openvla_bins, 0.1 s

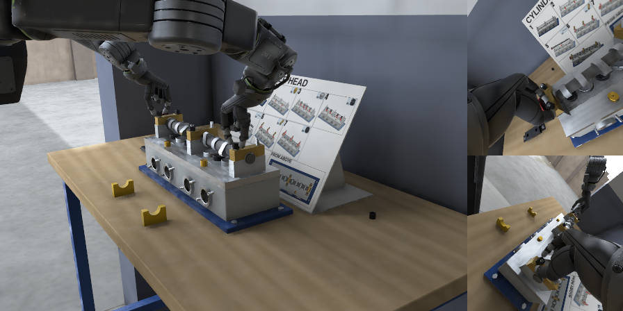R 5 -30 984, 4 95 30, -66 -20 72, 11, tips 12 23 104, 13 56 105, 5 36 62, -8 33 54, -18 33 49. L -205 -123 1314, 3 96 29, -82 20 -54, 11, tips 13 -23 104, 13 -56 105, 5 -36 61, -8 -33 53, -18 -33 49. Base. Camera 442, -3 -95 -30

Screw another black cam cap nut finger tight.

128 128 128 128 116 124 30 128 130 128 128 127 128 128 128 128 128 128 128 128 128 128 128 128 128 128 123 126 15 128 128 128 128 128 128 128 128 128 128 128 128 128 128 128 128 128 128
